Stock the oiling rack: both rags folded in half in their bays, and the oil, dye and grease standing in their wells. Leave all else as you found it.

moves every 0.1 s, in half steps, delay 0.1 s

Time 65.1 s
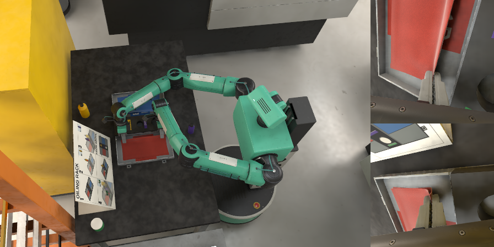C562 R434955457508588454487547587002e506906536 L488955466507588454487547587002e524886409

hold
hold
R503496497 L503498497
hold
hold
L503498497
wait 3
R503496497501500502515 L503498497500500500514
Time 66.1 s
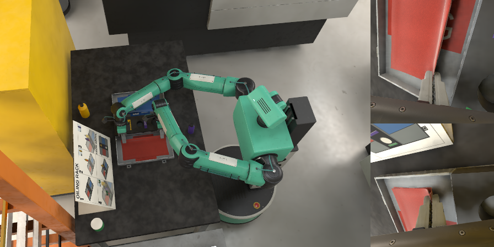C562 R434955457508588454487547587002e506906536 L488955466507588454487547587002e524886409

R503496497501500502514
L502496499
L502496499
R501496502 L502496499
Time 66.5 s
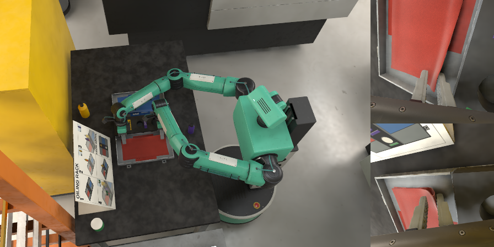C562 R434955457507589454487546588016e506906536 L488955466507588454487547587016e524886409

R501488504 L503488503
R501478507500500500504 L502478509500500500504
R501470510501500502500 L500470513503500500500
R502466512506500501500 L500466516506500501500
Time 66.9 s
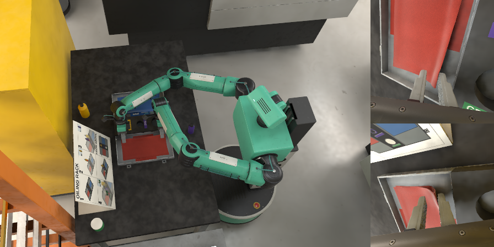C562 R433952458507589454487547588020e506905536 L488952467507588454487547587020e524885410

R502462512508500501500 L500464513510500502500
R502460512510500502509 L502464509513500503509
R503462516514500504500 L507460505514500501500
R503464519515502506507 L510458502514500501507
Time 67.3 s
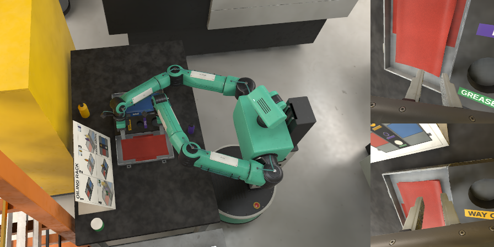C562 R433944461506591460486541590029e506900537 L487944470506592461486540591029e524881409

R502462522515502508500 L514456501518500503500
R499462524516502513507 L518454500519500505507
R501464526516504516500 L526456499520500502500
R500466528516504516507 L530460498520500502507
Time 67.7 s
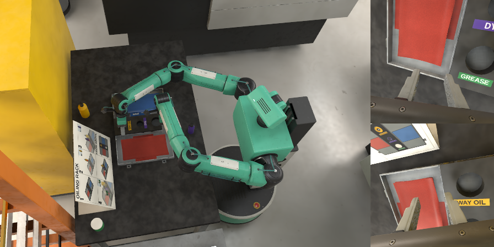C562 R433936467498596471485528595043e506893540 L491935471503596474486527595043e524875400

R500470531513504515500 L531468500518500503500
R498474533513504518507 L533474502517500502503
R496478539511502519500 L539482504514500501500
R496480545509502521508 L546488506513498503503
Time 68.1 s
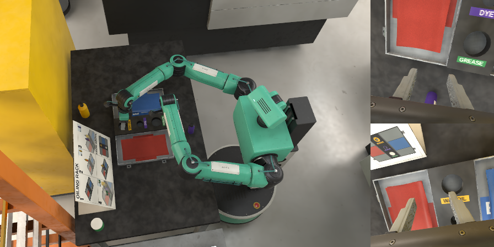C562 R432930474484597481485517598057e509888546 L497928471502599487486513598053e523873390

R494482555509502524500 L556490511511500501500
R490482560510502528507 L564490512511500501503
R489484561509502529500 L567492512511500501500
R488486557506502529508 L564492512508500501503
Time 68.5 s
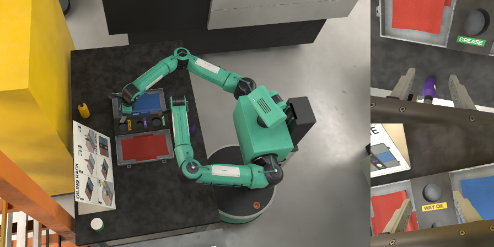C562 R430927487465593488485507599072e513886557 L510927474500600496485504599059e523872385

R487488553505502527500 L557494509506500501500
R487490547503502526500 L549496509504500499500
R489494540502500524500e524502535 L539500506
R491496536502500522500 L535502505
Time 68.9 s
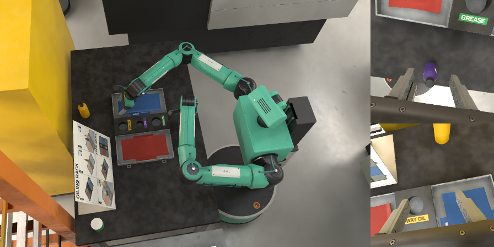C562 R426925498447584492485501599080e520887568 L521926476500600500485500599062e524872383

R491494533499502521500 L531504503
R493496529499500521503 L527506501
R492498525498500520500 L524512501
R491500523495500519500 L523516502
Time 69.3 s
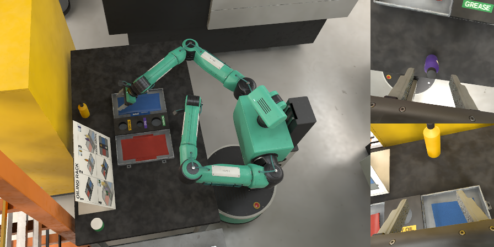C562 R424925506434575492485498599083e526888575 L527927477500600500485500599062e523872384

R491504520495498519500 L517516502
R493504516494498518500 L511514501
R498500507 L507508499
R501498502500500503505 L503502497
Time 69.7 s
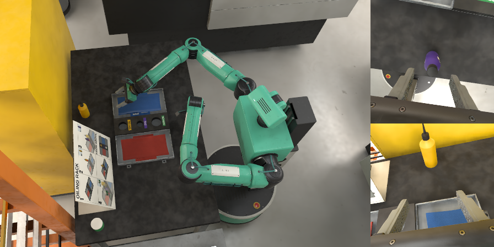C562 R422926510425565488485500599083e530892581 L530931478500600500485500599062e523874385

hold
R503498497
R503498497500500500497
hold
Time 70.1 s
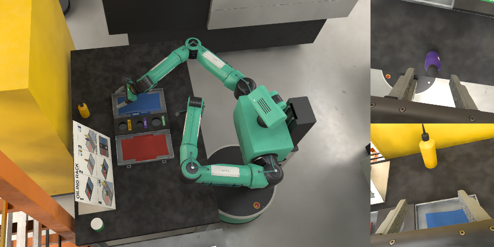C562 R422926510425565488485500599086e531892581 L530931478500600500485500599062e523874385

hold
L503510497500500500503
L503522497500500500496
L502530499500500500495
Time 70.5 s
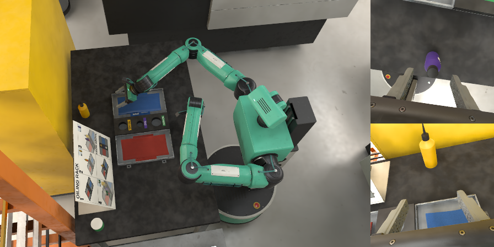C562 R422926510425565488485500599085e531892581 L530933478500600500485500599063e523875385

L502534499
L502538499
L502540499500500500495
L502540499e498516504
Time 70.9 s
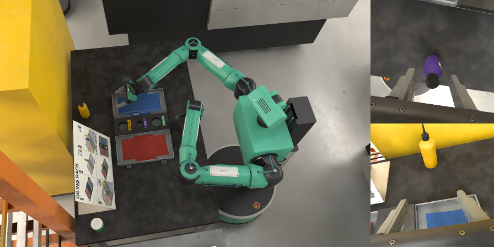C562 R422926510425565488485500599085e531892581 L530941478500600500485500599060e522879386

L500536500501500502497
L502530499
L504524499
L504514499
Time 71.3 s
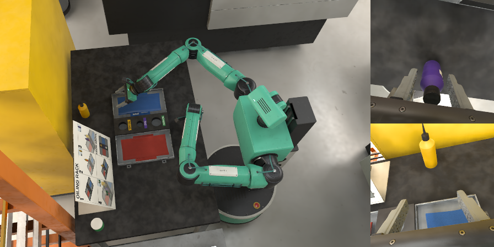C562 R422926510425565488485500599085e531892581 L530949478500600500485500599052e522882386

L502504499
hold
L502498499500500500495
hold
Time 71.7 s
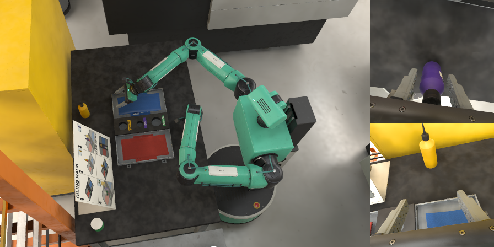C562 R422926510425565488485500599085e531892581 L530951478500600500485500599052e522883386

L503498497500500500495
hold
L502498499500500500495
hold
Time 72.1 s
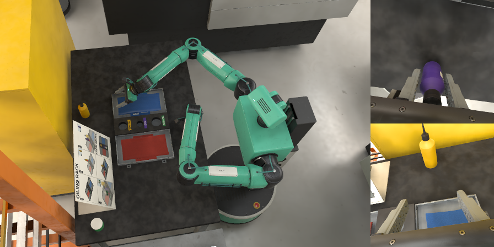C562 R422926510425565488485500599085e531892581 L530951478500600500485500599037e522883386

L502498499500500500495
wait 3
L503498497500500500495
hold
hold
L502482499
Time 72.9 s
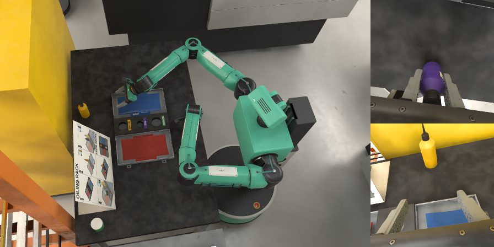C562 R422926510425565488485500599085e531892581 L530951478500600500485500599035e522883386

L503468497
L503462497
L502462496
L502462493
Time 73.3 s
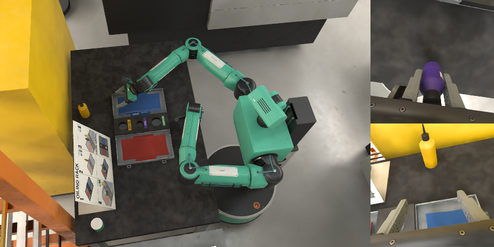C562 R422926510425565488485500599085e531892581 L530945478500600500485500599035e522881386

L504464492
L503464487
L499464477
L496464464
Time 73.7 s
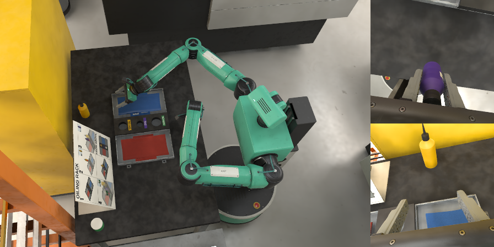C562 R422926510425565488485500599085e531892581 L530937476500600500485500599035e523877384

L497466453
L497466443
L495464434
L493464425
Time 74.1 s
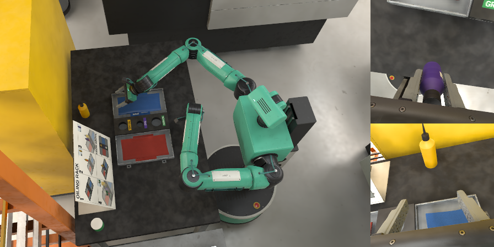C562 R422926510425565488485500599085e531892581 L529930466500600500485500599035e524873374

L493466425
L497478453
hold
L503498500
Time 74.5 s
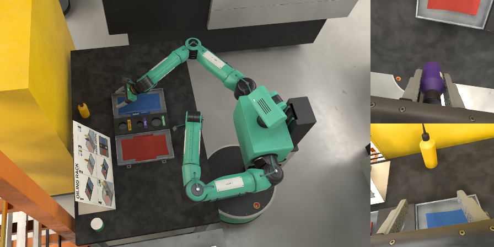C562 R422926510425565488485500599085e531892581 L527924452500600500485500599035e528871360

hold
B501500500
B507500500
B519500500
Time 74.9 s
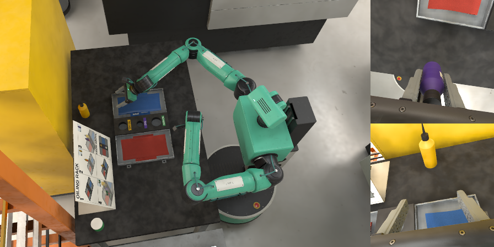C562 R422926510425565488485500599085e530892581 L527924453500600500485500599035e528871360

B532500500
B541500500
B543500500
B541500500
